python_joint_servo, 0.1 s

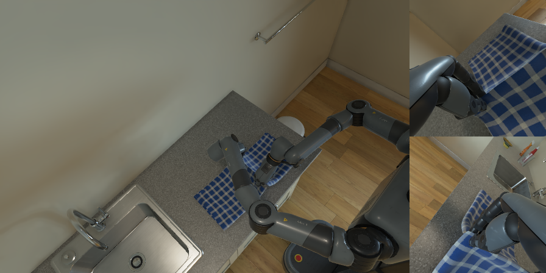R joints 64 32 -71 103 74 -52 -7, 481 130 1022, 0 0 -100, 6 100 0, 0, tips 16 38 124, 24 53 125, 6 53 125, -13 50 122. L joints 76 42 -78 61 126 -64 -73, 655 113 1022, 1 0 -100, 7 100 0, 0, tips 16 -36 124, 24 -52 125, 6 -53 125, -13 -48 121. Torso joints 782. Camera 250 567 2276, 42 -30 -86, -71 -70 -11
right.servo_j([1.113, 0.553, -1.240, 1.794, 1.286, -0.915, -0.119])
right.gripper.move(0.000)
right.move_thumb(0.016, 0.038, 0.124)
right.move_index(0.024, 0.053, 0.125)
right.move_middle(0.006, 0.053, 0.125)
right.move_ring(-0.013, 0.050, 0.122)
left.servo_j([1.329, 0.738, -1.354, 1.057, 2.201, -1.123, -1.270])
left.gripper.move(0.000)
left.move_thumb(0.016, -0.036, 0.124)
left.move_index(0.024, -0.052, 0.125)
left.move_middle(0.006, -0.053, 0.125)
left.move_ring(-0.013, -0.048, 0.121)
torso.move(0.782)

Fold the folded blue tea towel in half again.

right.servo_j([1.145, 0.673, -1.177, 1.916, 1.383, -0.973, -0.117])
right.move_thumb(0.022, 0.075, 0.106)
right.move_index(0.022, 0.033, 0.115)
right.move_middle(0.006, 0.041, 0.119)
right.move_ring(-0.013, 0.048, 0.121)
left.servo_j([1.397, 0.772, -1.348, 1.158, 2.200, -1.125, -1.152])
left.move_thumb(0.022, -0.072, 0.107)
left.move_index(0.022, -0.032, 0.115)
left.move_middle(0.006, -0.042, 0.120)
